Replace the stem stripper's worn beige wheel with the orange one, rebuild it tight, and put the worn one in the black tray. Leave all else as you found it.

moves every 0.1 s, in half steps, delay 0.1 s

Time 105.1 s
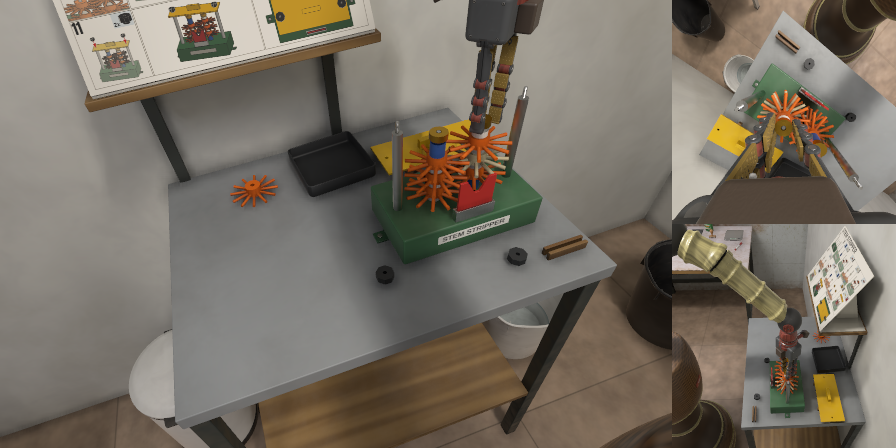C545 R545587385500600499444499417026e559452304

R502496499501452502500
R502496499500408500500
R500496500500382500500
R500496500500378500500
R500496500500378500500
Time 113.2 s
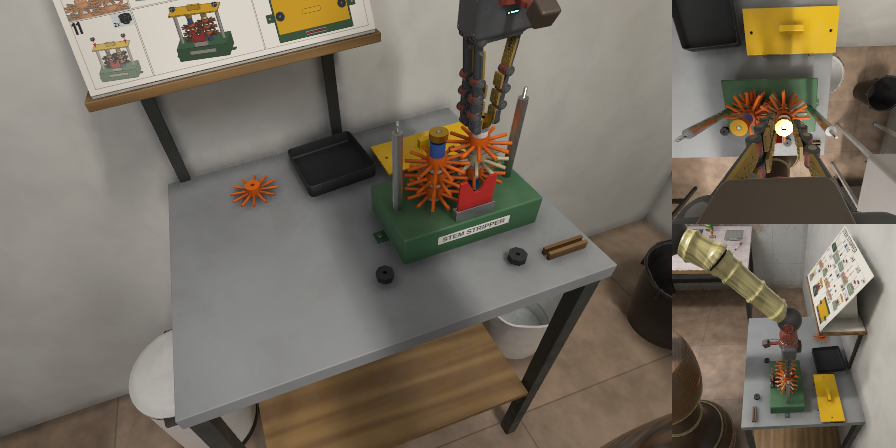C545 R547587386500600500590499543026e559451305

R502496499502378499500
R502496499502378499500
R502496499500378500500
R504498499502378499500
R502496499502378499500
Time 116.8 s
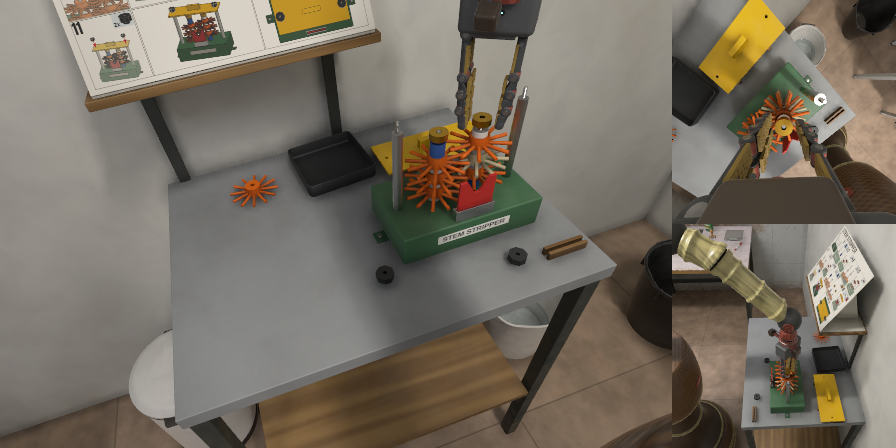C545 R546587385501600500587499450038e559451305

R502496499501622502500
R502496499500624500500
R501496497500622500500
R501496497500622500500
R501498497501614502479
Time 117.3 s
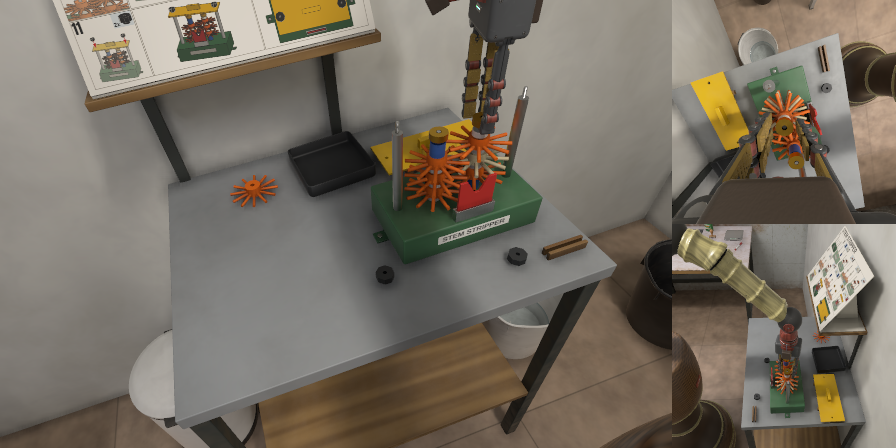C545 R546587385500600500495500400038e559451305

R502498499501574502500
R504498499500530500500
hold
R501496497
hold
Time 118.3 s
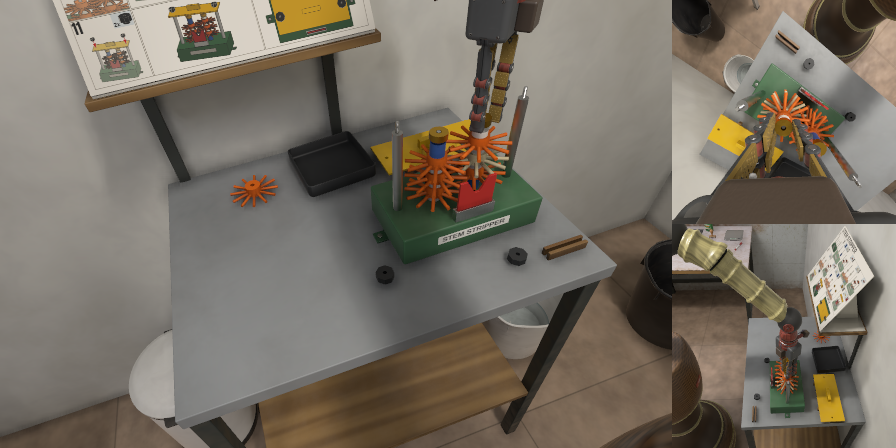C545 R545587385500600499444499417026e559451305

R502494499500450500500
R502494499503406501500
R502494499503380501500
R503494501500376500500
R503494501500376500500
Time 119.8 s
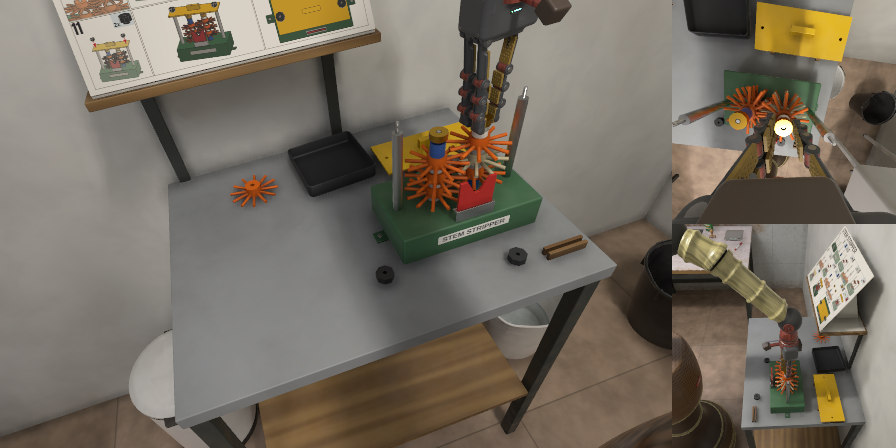C545 R547587386501600500582499557026e559451304

R501490497500376500500
R501488497500376500500
R501488497500376500500
R501488497500376500500
R503488497500376500500
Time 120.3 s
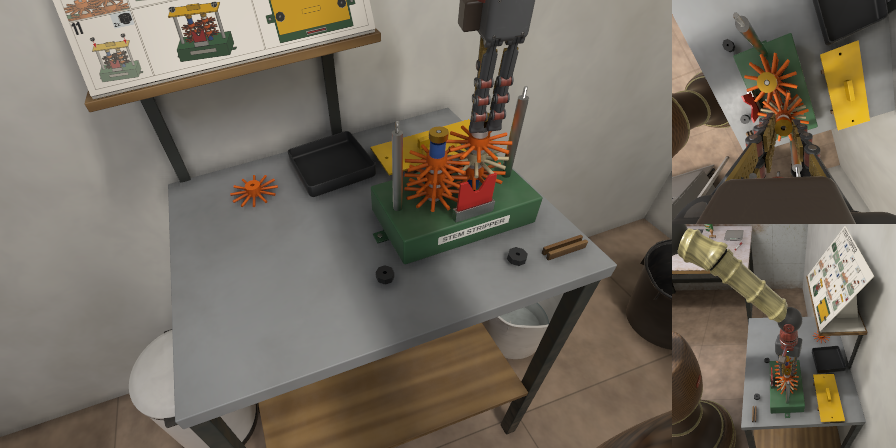C545 R546587387500600501486499599026e559451304

R503492497500376500500
R501496497500384500500
R501488497500424500500
R501478497
R501480497
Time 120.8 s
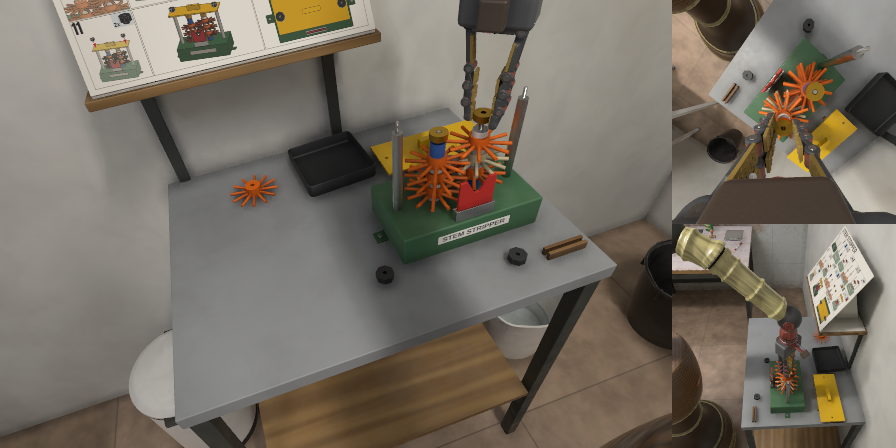C545 R545584387500600501410499544026e560450303

hold
hold
hold
R502496499
hold
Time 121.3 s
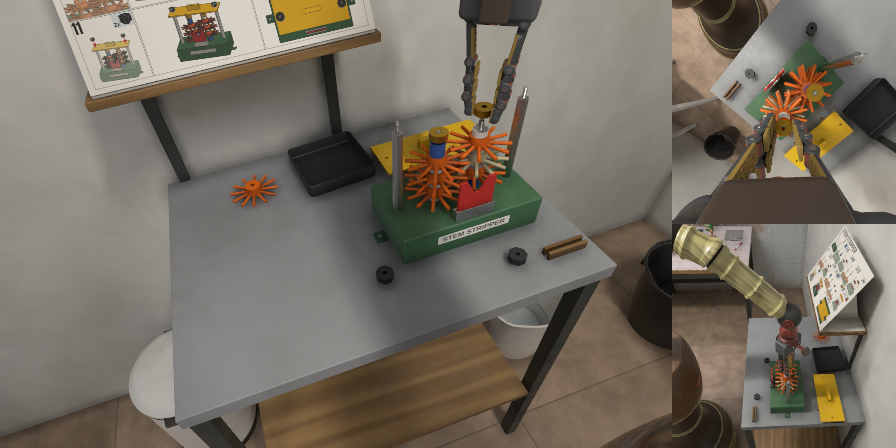C545 R545582386499600501409499542026e560450302

hold
R502494499
hold
hold
hold
R501482487
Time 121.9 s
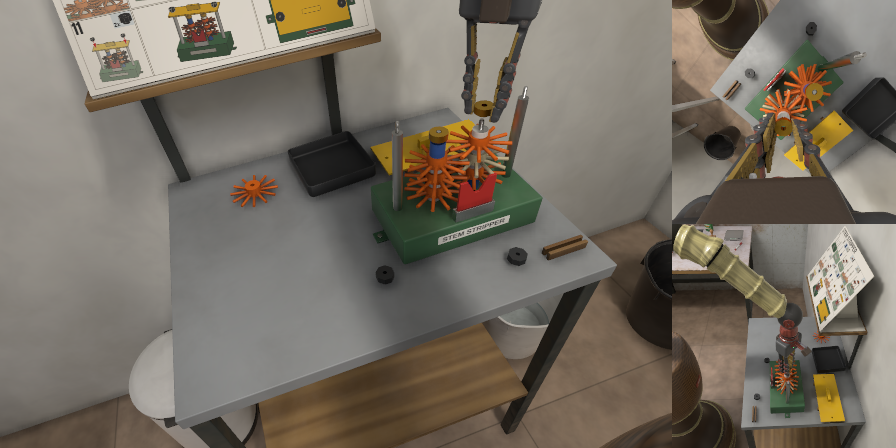C545 R545582387499600501409499543026e560449302

R501470474
R499484451
R497516429
R497550413
R499566411
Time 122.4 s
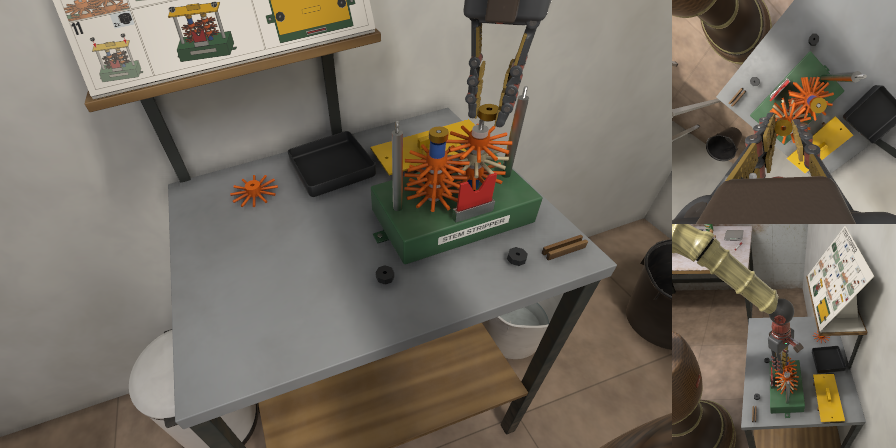C545 R545581378499600501409499543026e560445296

R498578415
R497584424498506501500
R497592435498536501500
R498598443500568500500
R500604455500586500500
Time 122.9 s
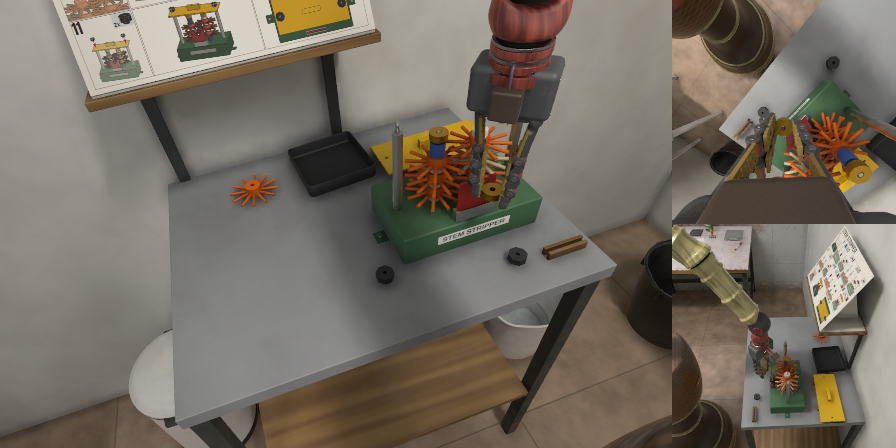C545 R544602358500600500414499551026e558449295

R501604468501586502500
R500592483501574502500
R502574493502556499500
R501550497502530499500
R501530497
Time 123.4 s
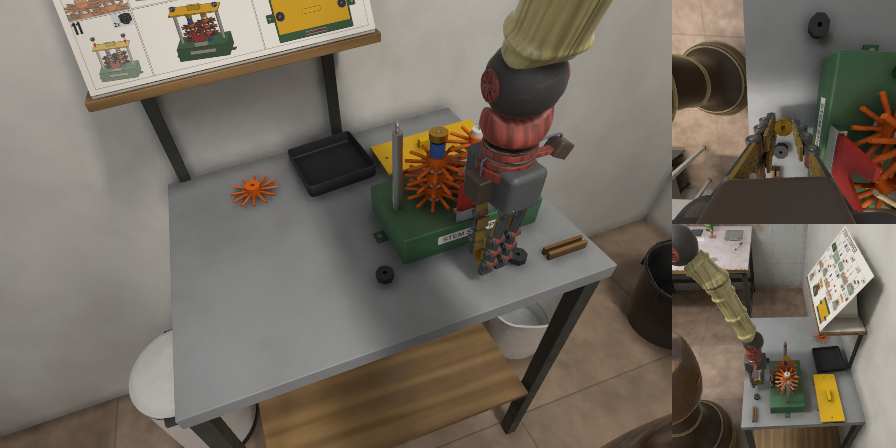C545 R544627351500600500464500593026e554462308

R502512499501502502500
Re493500522
hold
hold
R502496499500500500518
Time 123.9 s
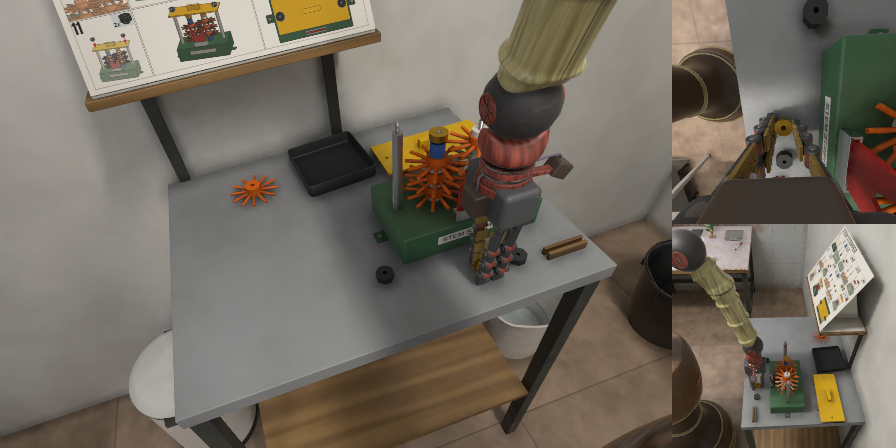C545 R544632351500600501469499595026e553465311

hold
hold
hold
hold
hold
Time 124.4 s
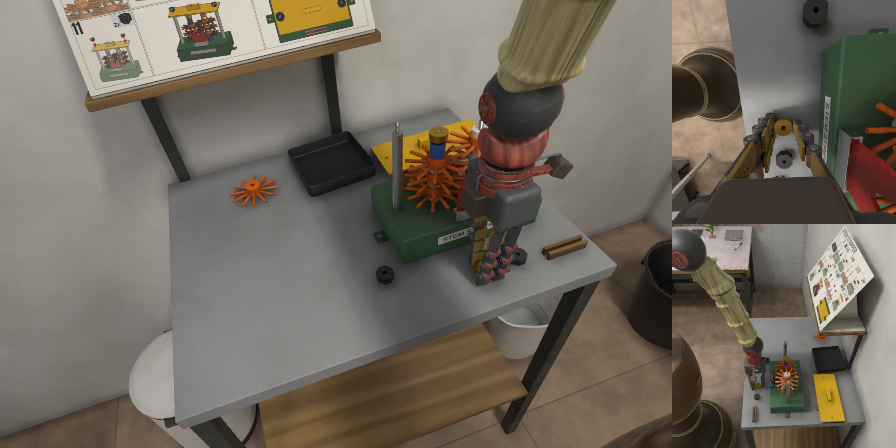C545 R544632351500600501469499595033e553465311

hold
hold
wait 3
R501472497500510500500
R503444497500528500500
R503424501502562499500
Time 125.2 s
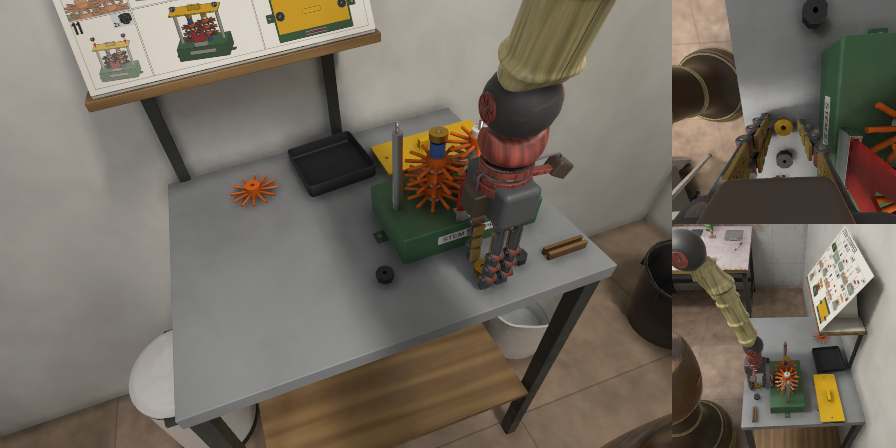C545 R544630351500600500471500596044e553464310

R503422501500594500500
R500418506498612501500
R498418511498616501500
R496420512498616501500
R492422514500616500500
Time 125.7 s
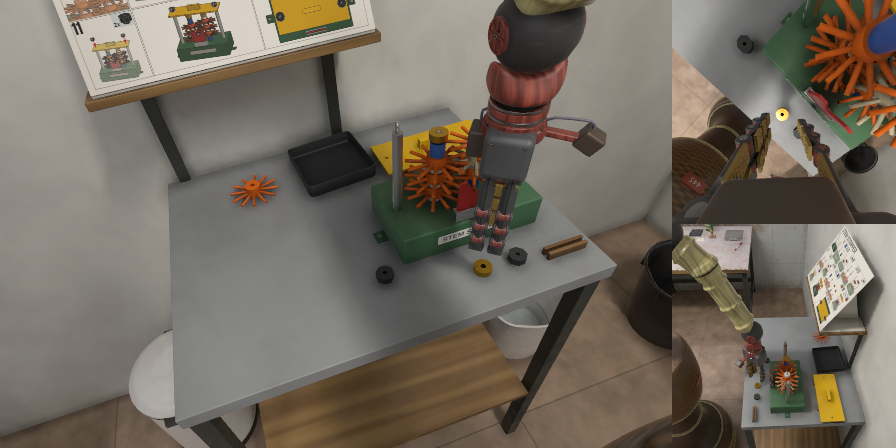C545 R544610352500600501548499588044e556451298

R490422519500616500500
R488424526498616501500
R486426531498616501500
R484428532498616501500
R482428532501616502500
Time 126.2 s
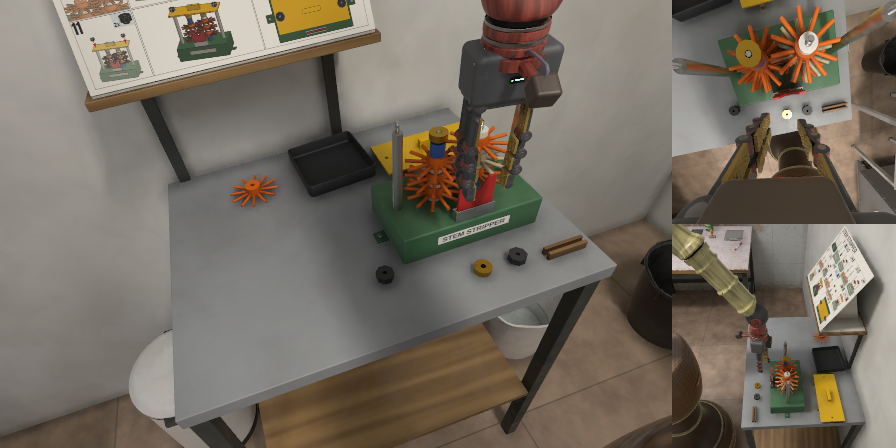C545 R541591357501600500600499503044e558443289

R485432533501616502500
R484434538500616500500
R481438541498616501500
R477442547498616501500
R476450550501614502500
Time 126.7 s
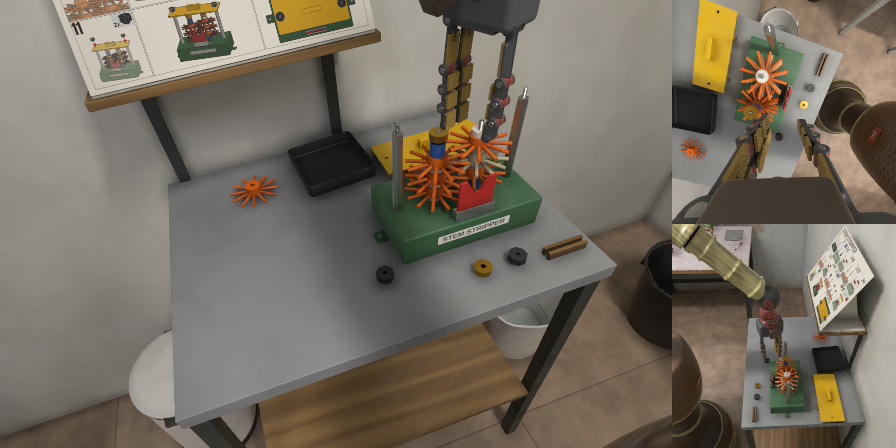C545 R536574366500600500554499416044e557440287

R477470547500602500500
R481498541500590500500
R487534533500594500500
R491558522503604501500
R496570512503606501500
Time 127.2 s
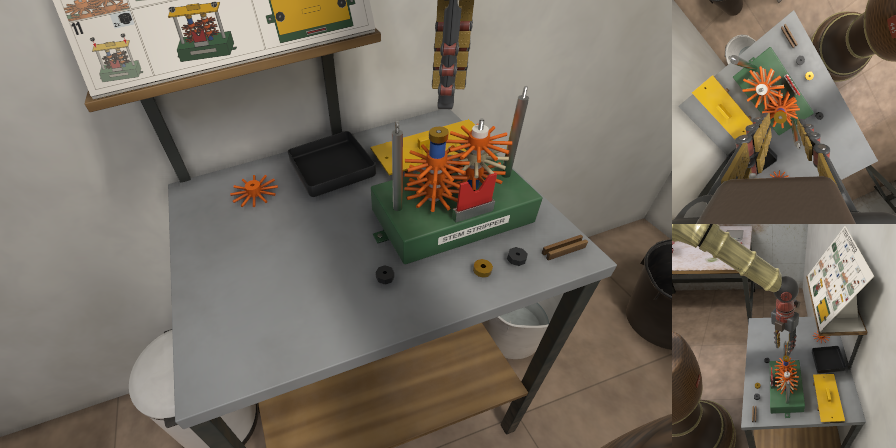C545 R529571378500600499466499406044e554444294

R499568503503596501500
R502554499503560501500
R501538497
R502518499
R501504497500500500500
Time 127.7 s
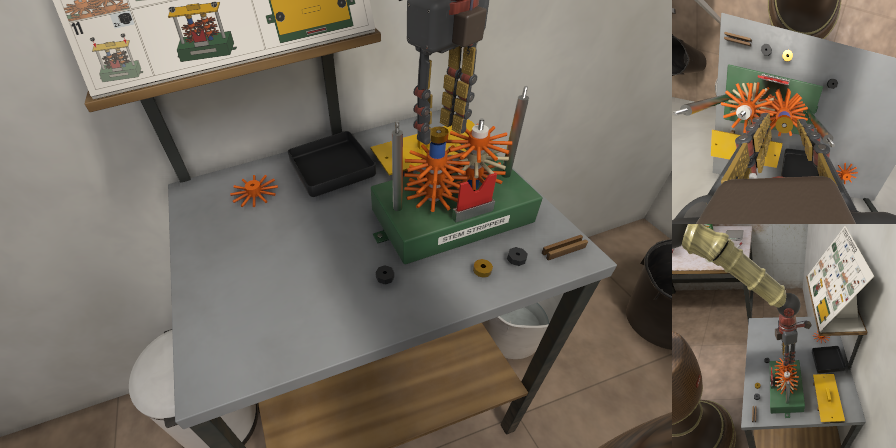C545 R528587380499600500416500446044e552450302

hold
hold
R504496499500500500473
hold
hold
hold
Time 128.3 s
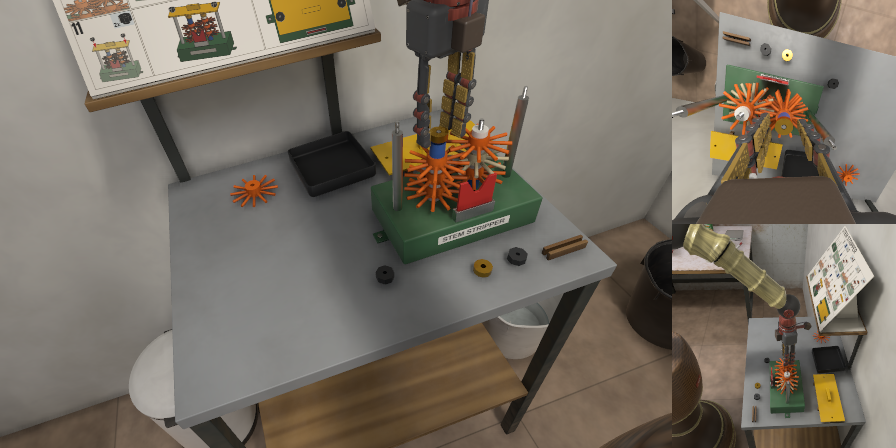C545 R528588380500600500416500446043e552451302

hold
hold
hold
hold
hold
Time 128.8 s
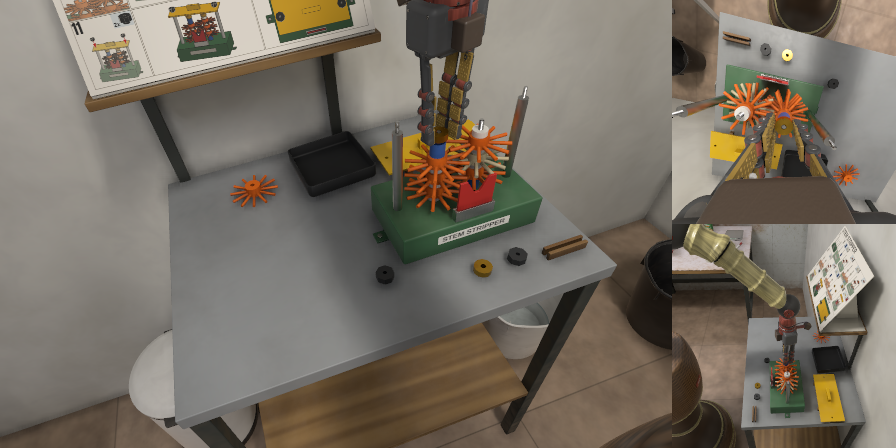C545 R528588380500600500416500446027e552451302

hold
R504498499501492502500
R504498499501450502500
R503498497500406500500
R503496497502380499500
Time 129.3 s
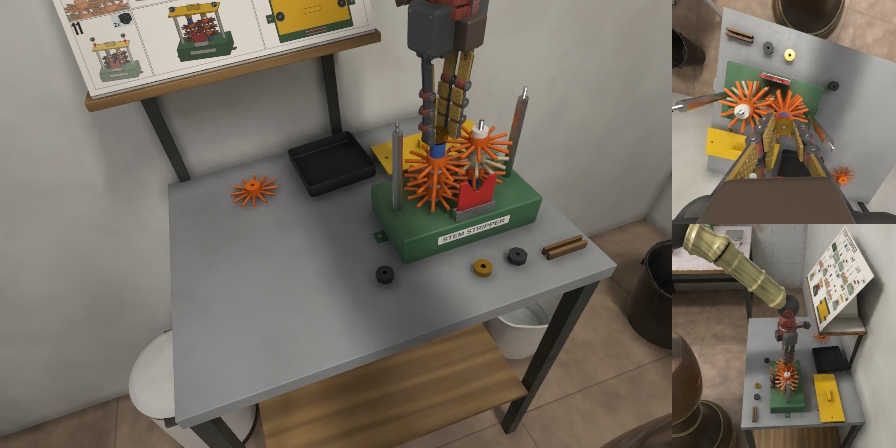C545 R528588380499600500424499435026e552451302

R504496499502374499500
R504496499500374500500
R504496499502376499500
R504496499502376499500
R504496499502376499500
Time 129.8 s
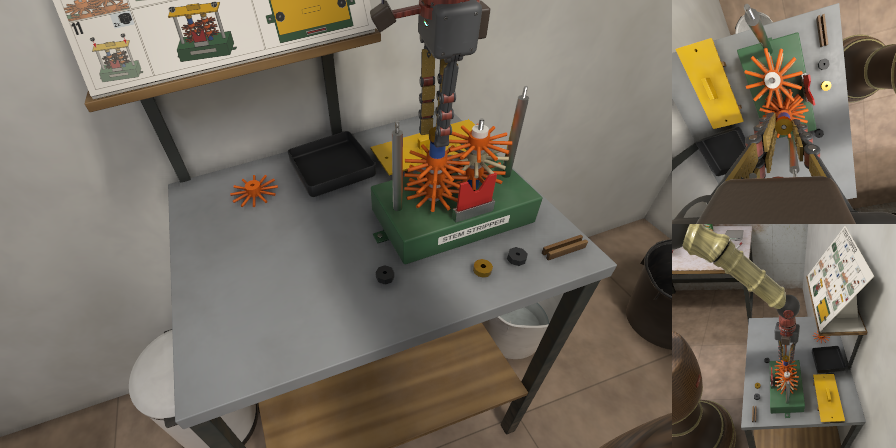C545 R528588379499600499522500402026e552451302

R504496499502376499500
R504496500502376499500
R504496500502376499500
R504496500502376499500
R504496500502374499500
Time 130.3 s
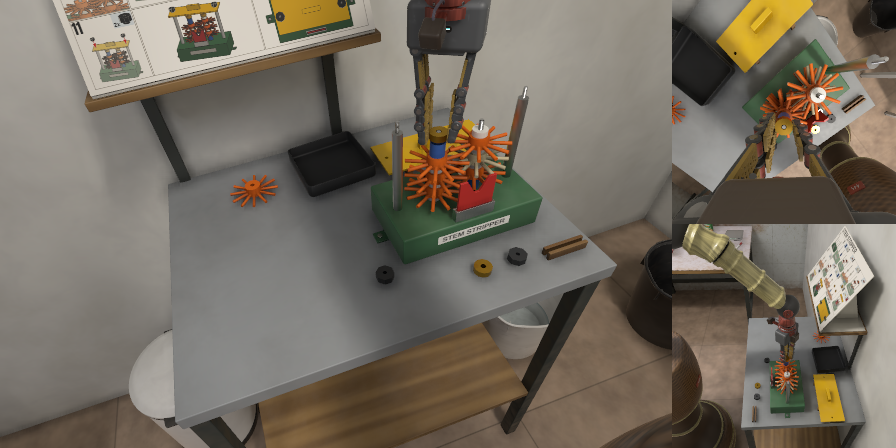C545 R529587380500600500597500476026e552451302

R503496501502374499500
R503496501502376499500
R502496499502376499500
R502496499502376499500
R502496499500376500500
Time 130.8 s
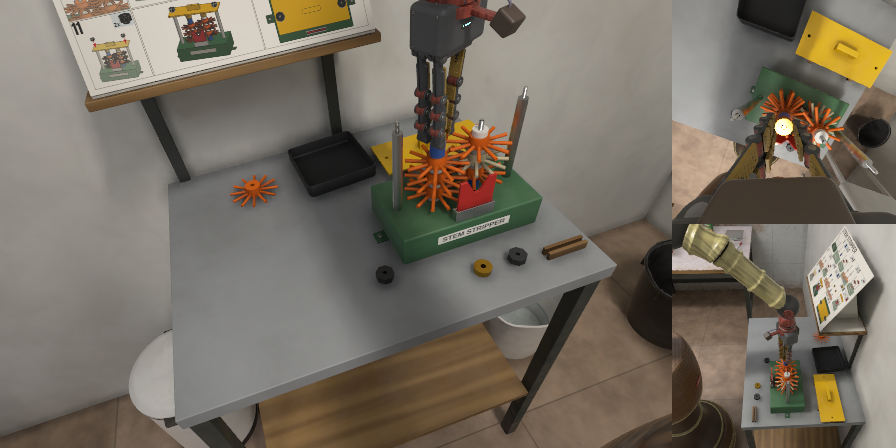C545 R530587381501600500565500576026e552451302

R502496499500376500500
R502496499502376499500
R501496497500376500500
R501496497500376500500
R501496497501376502500
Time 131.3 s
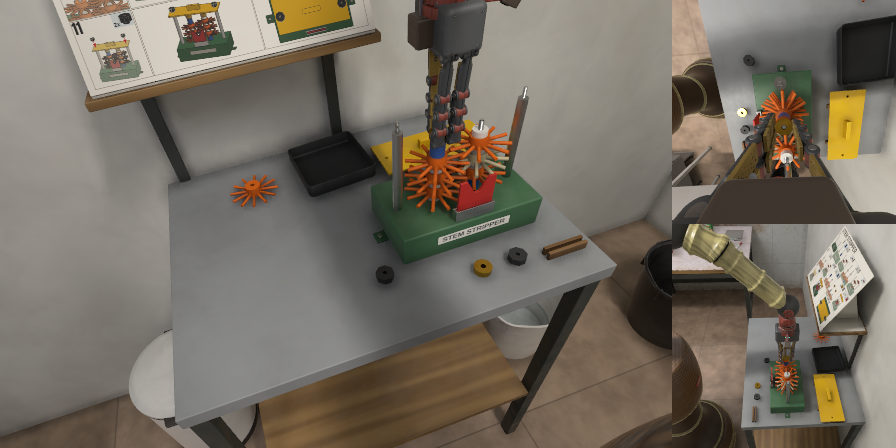C545 R529587381500600500461500592026e552451302

R501496497500376500500
R501496497500376500500
R501496497500382500514
R501496497500424500512
R501496497500470500500
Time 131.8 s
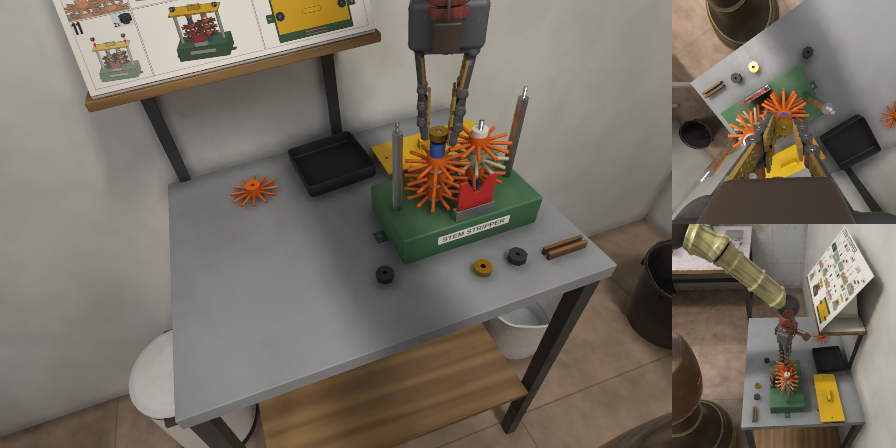C545 R528587381500600500400500508026e552451302

hold
hold
hold
hold
Re498496511
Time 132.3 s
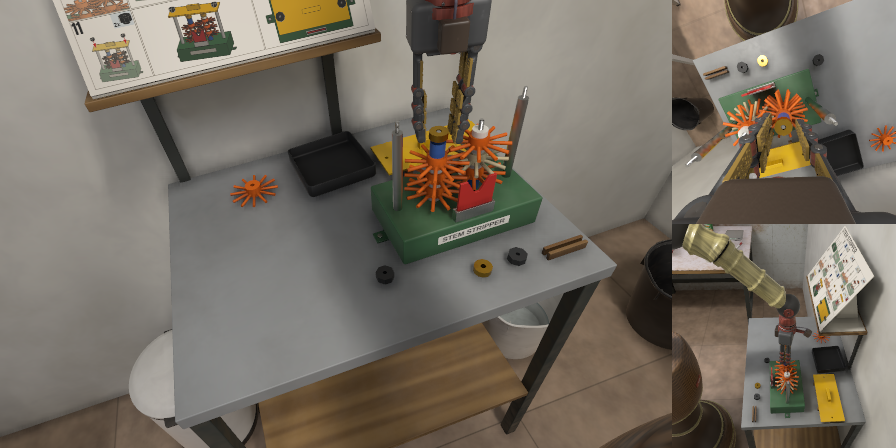C545 R528587381500600500400500495038e552451302

hold
hold
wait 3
R503498497
hold
R504498499
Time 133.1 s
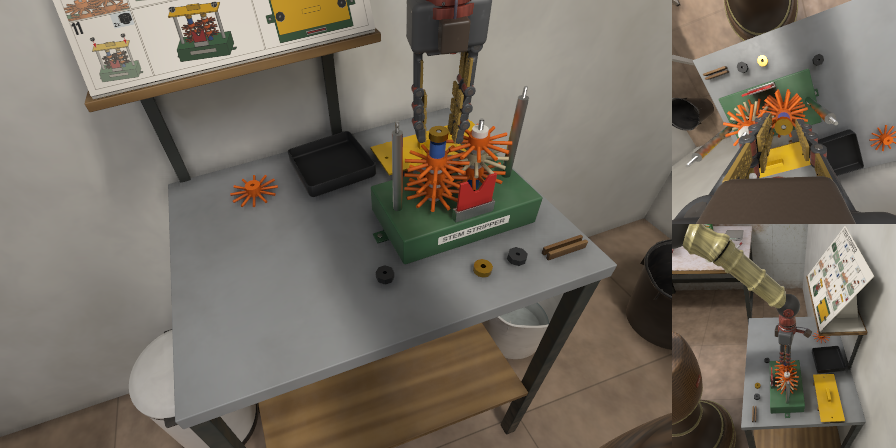C545 R528587381500600500400500495038e552450302

hold
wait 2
R503498497501548502500
R503498497501596502500
R503496497500620500500
R502496499500622500500
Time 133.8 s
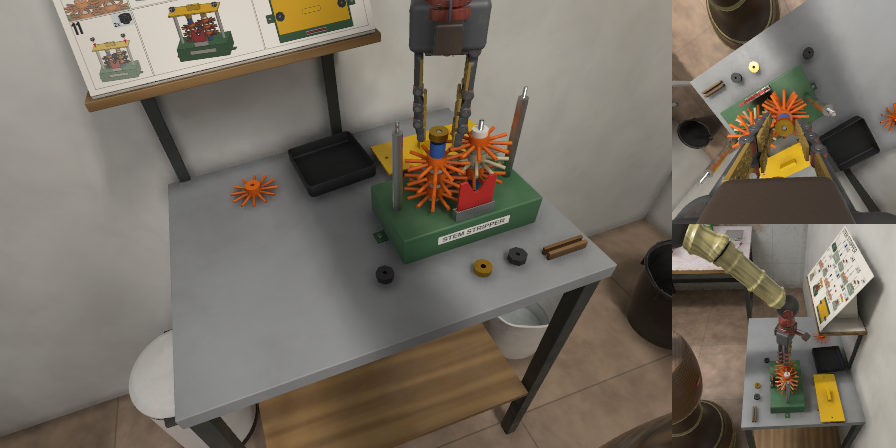C545 R528588381499600501404499527038e552450302

R502496499500622500500
R503498497500622500500
R503498497500622500500
R501498497501624502500
R502496499501624502500
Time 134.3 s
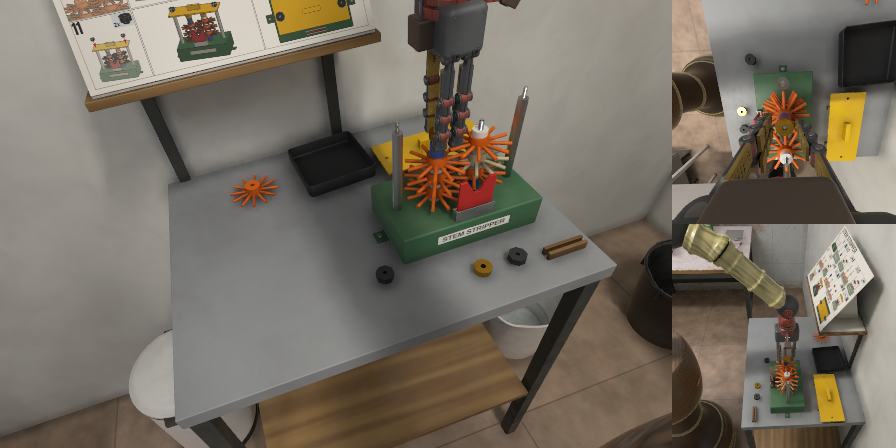C545 R529588381500600501479499598038e552450302

R502496499500622500500
R502496499500622500500
R502496499500622500500
R504496499500622500500
R504496499501622502500
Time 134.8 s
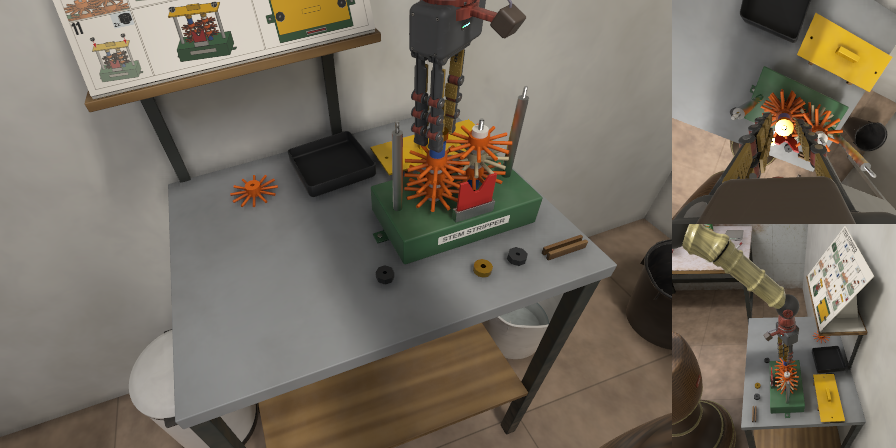C545 R529588381501600501578499563038e552450302

R503498497501622502500
R503498497501622502500
R502498499498622501500
R502496499498622501500
R502496499500622500500
